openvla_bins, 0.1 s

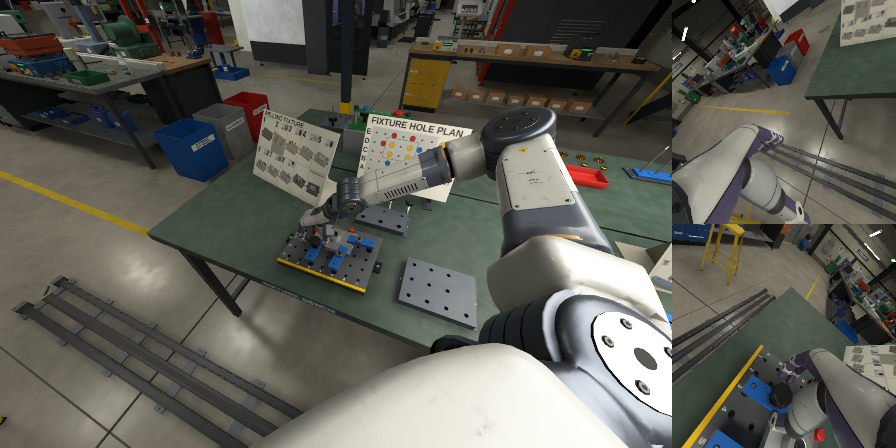R -67 52 695, 0 69 72, -94 -25 24, 45, tips 15 17 124, 24 77 125, 6 77 125, -10 39 65, -21 39 59. L -579 176 220, 0 69 73, 47 64 -61, 96, tips 15 12 123, 21 -106 124, 4 -106 125, -13 -107 122, -28 -104 102. Base. Head -28 47. Camera 1497, 0 -69 -73

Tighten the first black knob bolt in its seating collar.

128 128 128 128 115 115 119 128 128 128 128 128 128 128 128 128 128 128 128 128 128 128 128 128 128 128 128 128 255 128 128 128 128 128 128 128 128 128 128 128 128 128 128 128 128 128 128 128 128
